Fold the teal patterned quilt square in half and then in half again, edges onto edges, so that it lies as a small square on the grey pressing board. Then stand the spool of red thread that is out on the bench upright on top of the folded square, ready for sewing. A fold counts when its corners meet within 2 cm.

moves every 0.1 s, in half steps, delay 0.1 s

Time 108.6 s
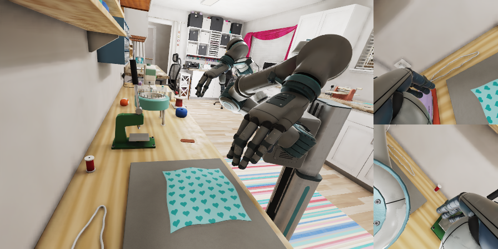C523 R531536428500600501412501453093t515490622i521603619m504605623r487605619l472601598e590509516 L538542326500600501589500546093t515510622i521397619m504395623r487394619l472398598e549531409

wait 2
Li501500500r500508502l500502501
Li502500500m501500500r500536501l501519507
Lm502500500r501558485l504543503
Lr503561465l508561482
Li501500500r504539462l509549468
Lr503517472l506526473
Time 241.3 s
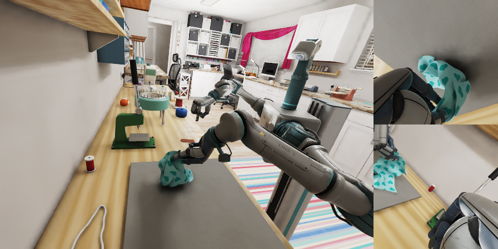C523 R521572446476596483420471448000t521544580i518549619m506536587r492531578l480532571e590540547 L500576366406531511467419452000t518458623i524440622m506446624r492471564l483469556e609566317

Ri500501500
Rt499500506i499508502m499502503
Rt497491525i500526504m498513520
Rt495467540i502539503m498534533l501500500
Rt494449534i504539499m499552531
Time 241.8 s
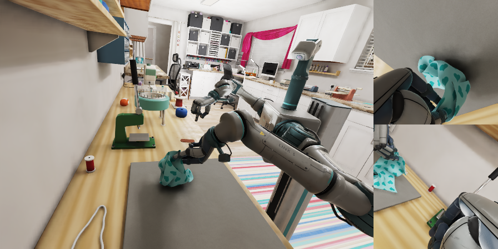C523 R521572447476596483420471448000t520542596i517565623m506543599r492531578l480532571e590540547 L500576366406531511467419452000t518458623i524440622m506446624r492471564l483469556e609566317

Rt496456518i505530496m500555517
Rt498472503i505517496m502535504l501500500
Rm502519500
hold
R500500500498500501500t500504500i500494502m501493500 L499498502
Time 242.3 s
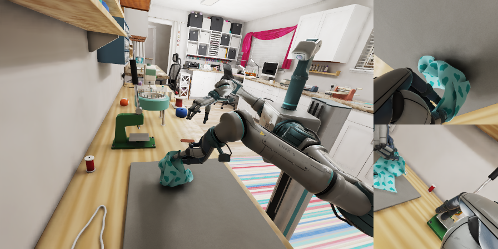C523 R521572447476596483420471448093t515492622i524603619m506602623r492531578l481532571e590540547 L500576366406531511467419452000t518458623i524440622m506446624r492471564l483469556e609566317

R501494504488502505500t500512500i500489503m500489500 L500484506502502501500
R501488509477504506500i500489503m500489500 L498466512504504499500
R500486513469506507500t500510500i500490502m500491500 L499454518504506499500
R500486513466506508500t500504500i500496501m500496500e527546529 L497448522504508499500
R499486510466506508500t500503500i500496501m500496500 L497446522506508500500
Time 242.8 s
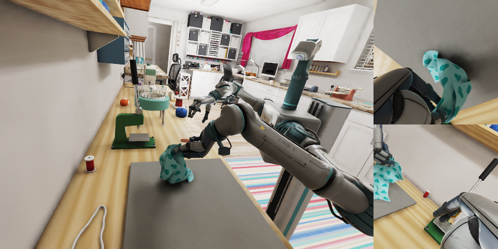C523 R521569448470590467420458457072t515503622i524590623m506590623r492531578l481532571e596548553 L500569370406531515465420451000t518458623i524440622m506446624r492471564l483469556e604565317

R499486510466506508500t500502500 L497446524506506500500
R501486511465506510500t500503500 L497444522504506499500
R501486511464506510500t500500499i500501500 L499442523504508499500
R500486506464506508500t500506499i500498500m500496499r500500498l501500498 L501442523506510500500
R500488506466506508500t500502500i500501500m500498500r500500499l501500500 L504444522506512500500
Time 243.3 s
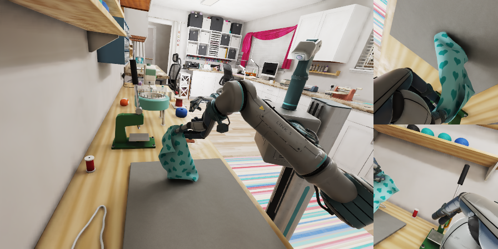C523 R521565449462574445422442476066t515506622i524587623m506588623r492531578l481532571e601556557 L499555375408531523462423449000t518458623i524440622m506446624r492471564l483469556e597562318

R499488504466506508500t500509500i500497500m500495499r500499497l501500498 L507446519507518498500
R499488502466506508500t500498500i500501500m500502500r500500501l501501501 L509446519507526496500
R499488498467504505500 L511446520506528495500
R498488493466502500500 L511446520506528495500
R495490488469496493500 L513446521507528496500
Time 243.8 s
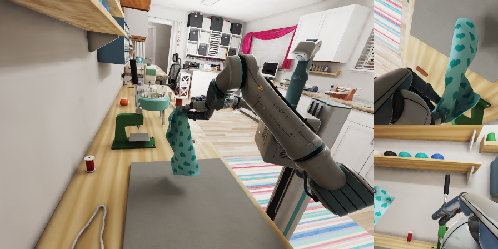C523 R521560449454549426426433502063t515509622i524587623m506587623r492531578l482532570e604571558 L502539382416532544449427454000t518457623i524440622m506446624r492471564l483469556e587555322

R494492486471490487500e488530490 L515446519507528496500
R492494485472488483500e485526487 L515448519507528496500
R495498484472488481500e486524490 L517448520507530498500
R495500484472486481500e487524488 L515452519505530497500
R493500481472486481500 L516456517505530497500
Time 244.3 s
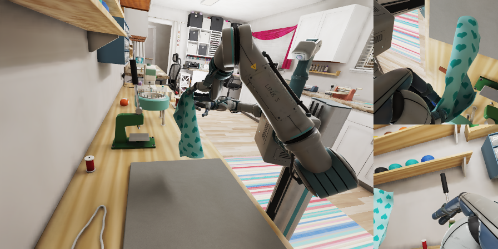C523 R520558445466534413417445511065t515507622i524588623m506587623r492531578l482533570e601576556 L507526388430531565436432464000t518457623i524440622m506446624r492471564l483469556e580550325

R493504481472488481500 L514462515503532497500
R495504482472488481500 L511468512503534497500
R495504482472486481500 L513468512501536496500
R494504479472486481500 L513468512501536498500e467472534
R494504479472488481500 L512470514501534498500
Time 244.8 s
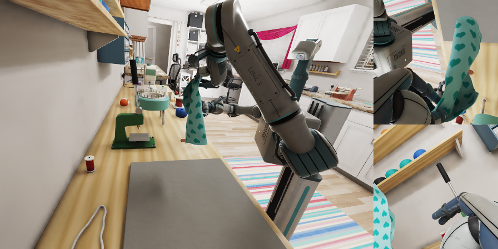C523 R519558439484513402407465511065t515507622i524588623m506587623r492531578l482533570e596585551 L512515393458531585425435486000t518457623i524440622m506446624r492471564l483469556e570541334

R496506480472488481500 L510474514501530498500
R496506480472488481500 L511476512501526498500
R496504480474488482500 L511480512501524498500e501460523
R496504480474488482500 L509486513501520498500e517448520
R497504482476488482500 L506488508501514498500e531440516
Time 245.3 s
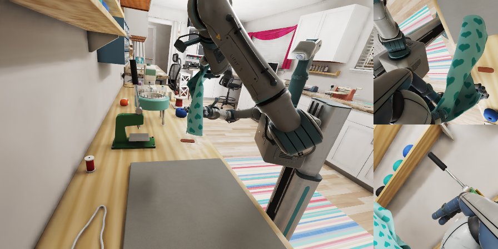C523 R518558434494492401402483507065t515507622i524588623m506587623r492531578l482533570e594593545 L516509396480531593423436505000t518457623i524440622m506446624r492471564l483469556e568533340

R497504482477490485500 L504490499502506501500e527456508
R499504483479490487500 L502496494e514482502
R497504489486494490500
hold
hold
